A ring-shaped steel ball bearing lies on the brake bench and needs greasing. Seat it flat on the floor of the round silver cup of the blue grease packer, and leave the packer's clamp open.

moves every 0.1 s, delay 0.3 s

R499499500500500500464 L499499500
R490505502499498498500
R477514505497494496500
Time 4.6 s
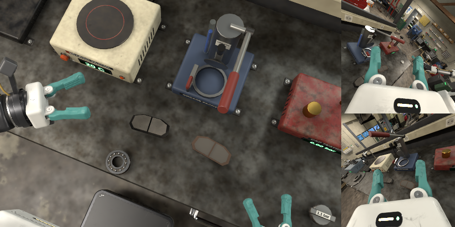C576 R547683248488507599597521510072e531624146 L458648294596507526527460412072e401583232

R465523508495490495500
R458528510493488493500 L498500500
R454530511493487492500
R452532511492486492500
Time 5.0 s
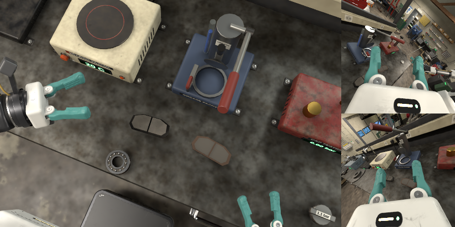C576 R539689250481511598597517517036e533626147 L458648294596507526527460412072e401583232

R453532510492486492500
R452532510492486492500
R453531510492486492500
R453531510492486492500
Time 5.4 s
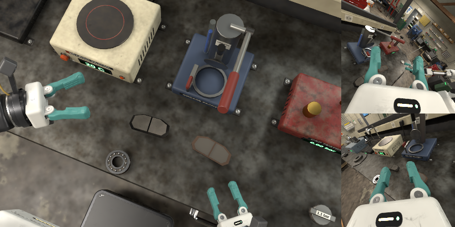C576 R523700254467522592595510531036e538631152 L458648294596507526527460412072e401583232

R453531510492487492500
R454531510492487492500
R455532510492486492500
R455533510492486492500
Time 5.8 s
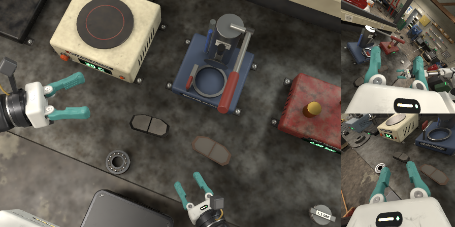C576 R501715260452536580587503550036e547645163 L458649294596507526527460412072e401583232

R457532510493487492500
R460531511493488492500
R466527509494490493500
R473522508495492494500
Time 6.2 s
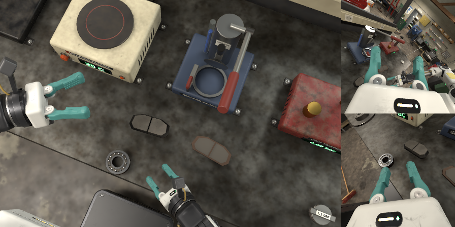C576 R483729264443549565575500566036e550660177 L458649294596507526527460412072e401583232

R484513504497495496500
R493505501
hold
hold
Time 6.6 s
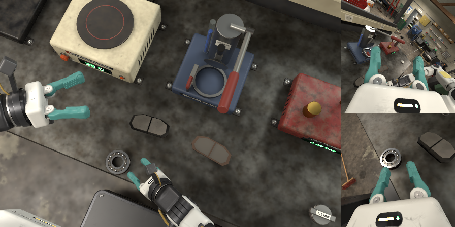C576 R472738268440558555567500574036e549668188 L458649294596507526527460412072e401583232

hold
hold
hold
hold
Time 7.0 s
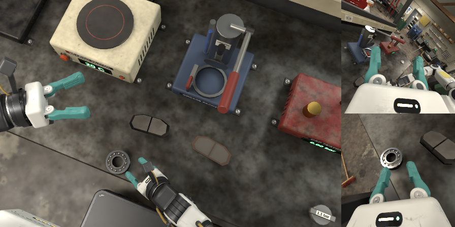C576 R471739268440558554567500575036e549669190 L458649294596507526527460412072e401583232

hold
hold
R499498499
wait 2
R499500500
R493502505
R486505512
R481507516
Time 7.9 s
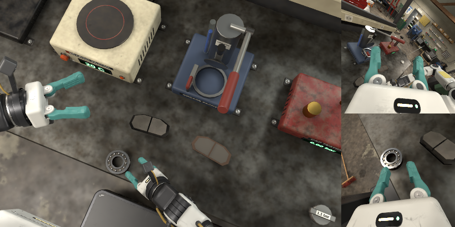C576 R471738268440558554567500574036e549669190 L458649294596507526527460412072e401583232

R480508517499500500500
R482510515
R485511512
R490511507
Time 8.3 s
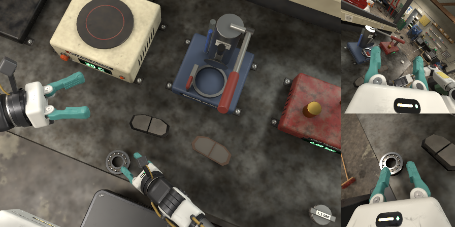C576 R466741273439559554566500575036e545677196 L458649294596507526527460412072e401583232

R495511503
R499509500
R500506500
R499503499
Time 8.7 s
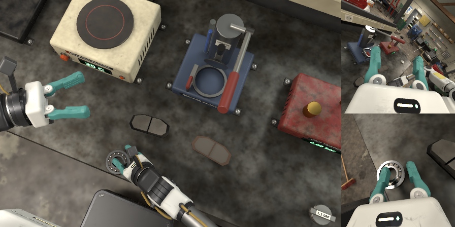C576 R461745278439559553566501575036e542682199 L458649294596507526527460412072e401583232

R499501499
hold
R500499499500500500464
hold
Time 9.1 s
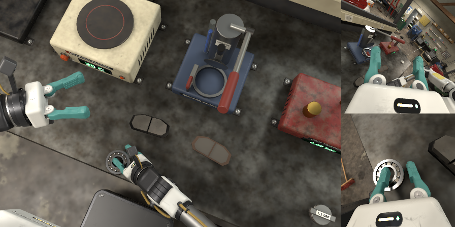C576 R460748278439559554566500575036e541683200 L458649294596507526527460412072e401583232

hold
hold
hold
hold
R500499499501500500500
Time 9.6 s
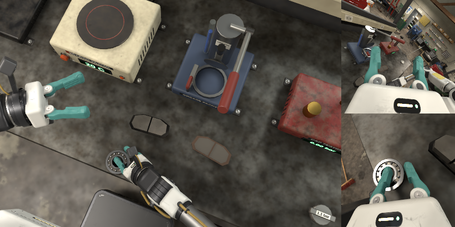C576 R461748278439559554567501575018e541683200 L458649294596507526527460412072e401583232

hold
hold
R500493500
R502486500
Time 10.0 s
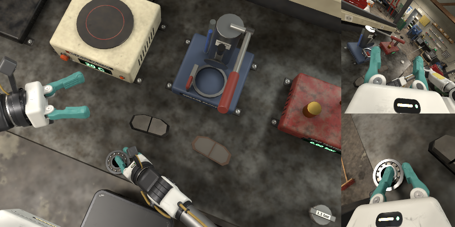C576 R461748278439559554567501575017e541683200 L458649294596507526527460412072e401583232

R508477502500503500500
R516472505500506501500
R528469510501511501500
R539470515501515500500
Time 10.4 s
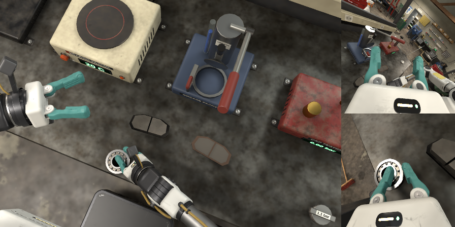C576 R462744279440559555568500574016e543681198 L458649294596507526527460412072e401583232

R547475518501518500500
R551480520501519501500
R554484521501519501500e498504480
R555487522501519500500
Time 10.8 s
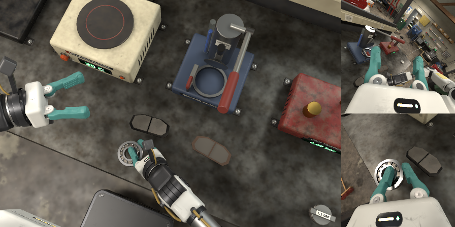C576 R477732284452558566581500559016e545678189 L458649294596507526527460412072e401583232

R555490523501519500500
R555493524501520500500
R555495525501520500500
R553496525501519500500
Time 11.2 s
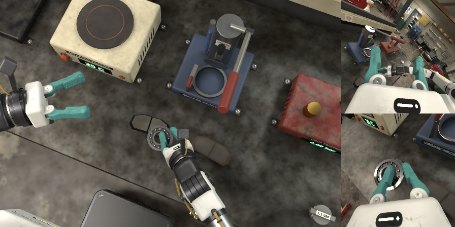C576 R500727293470557576593500536016e544680183 L458649294596507526527460412072e401583232

R548498524501518500500
R540499521501516500500e491516511
R531500517501512500500e491514511
R523500514500509500500
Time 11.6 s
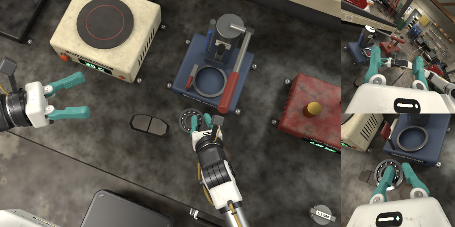C576 R521726303491557582599500511016e542684185 L458649294596507526527460412072e401583232

R512500508500505500500
hold
R499499499501501500500
R498498499
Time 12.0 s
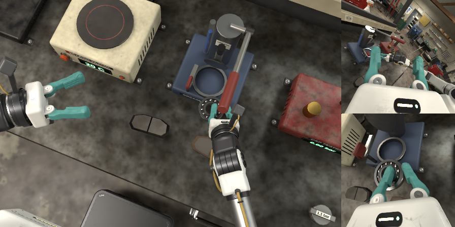C576 R532727310502557582600500497016e540688189 L458649294596507526527460412072e401583232

hold
hold
hold
R498500512499500501500
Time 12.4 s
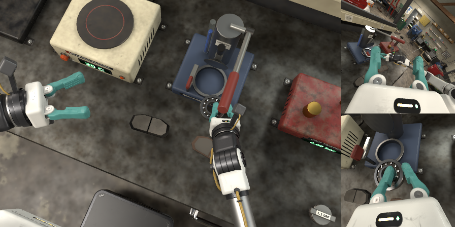C576 R532727310503556583600500497016e539689189 L458649294596507526527460412072e401583232

R497502525
R496503534499500501500
R497503535499500501500
R497502534499500501500
R497502530499500501500 L499499498
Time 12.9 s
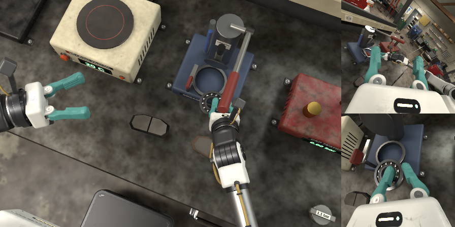C576 R531728316502557582600501497016e539687198 L458649294596507526527460412072e401583232

R497503521
R498504512
R499508505
R499511502
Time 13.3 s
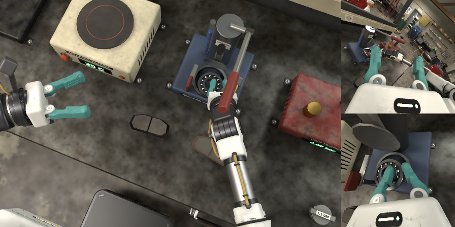C576 R531730330501559581600502497016e536684212 L458649294596507526527460412072e401583231

R499510500
R499507499
hold
hold
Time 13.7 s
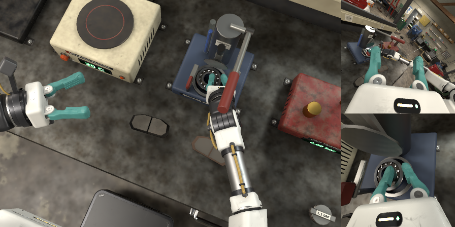C576 R530734333501559581600502497016e534685215 L458649294596507526527460412072e401583231

hold
R499501499499500499514
R499501499499500499510
hold
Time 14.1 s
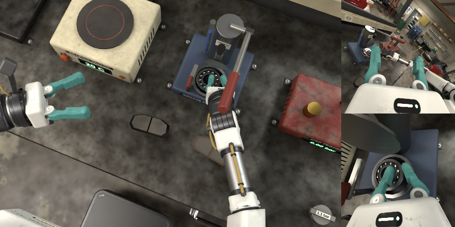C576 R530735333501558581600503496016e534685215 L458649294596507526527460412072e401583232

hold
R503499499
R502494498
R502488496e503500494
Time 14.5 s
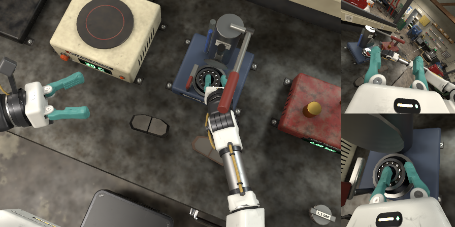C576 R530736333501559581600503497026e534685215 L458649294596507526527460412072e401583232

R501481489
R499479480
R498479467
R498480457501499500540
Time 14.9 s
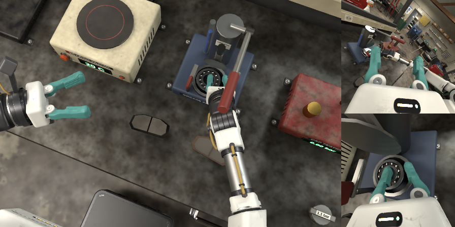C576 R531732331501559580600503496026e536685212 L458649294596507526527460412072e401583231

R498482452500499500540
R498484452500500500540e507501454
R498487460500500500540e503500461
R498491470500499500540e501499471
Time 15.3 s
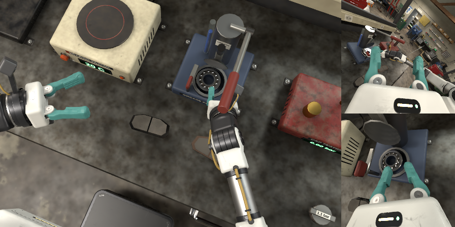C576 R530724318501558581600502497026e539686201 L458649294596507526527460412072e401583231

R498495482499499500531
R499498491
R499499497
hold
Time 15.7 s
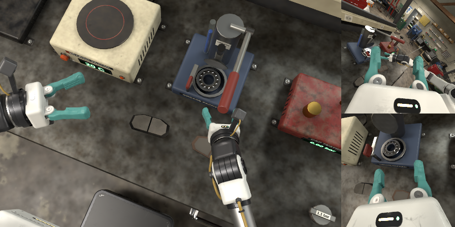C576 R529720302501558581600502497066e541686183 L458649294596507526527460412072e401583232

hold
hold
hold
hold
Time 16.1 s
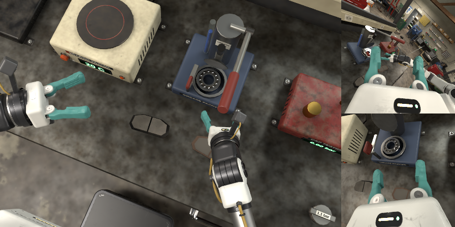C576 R530720302501559581600502497071e541686182 L458649294596507526527460412072e401583232

hold
hold
hold
hold
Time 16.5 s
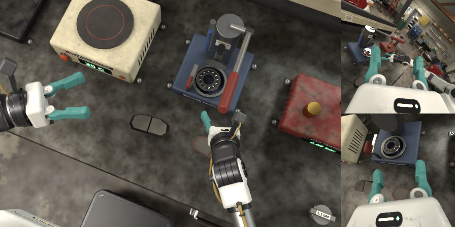C576 R529720302501559581600502497071e541685182 L458649294596507526527460412072e401583232

hold
hold
hold
hold
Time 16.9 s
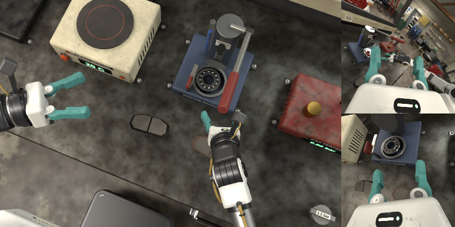C576 R529720302501559581600502497071e541685182 L458649294596507526527460412072e401583232

done
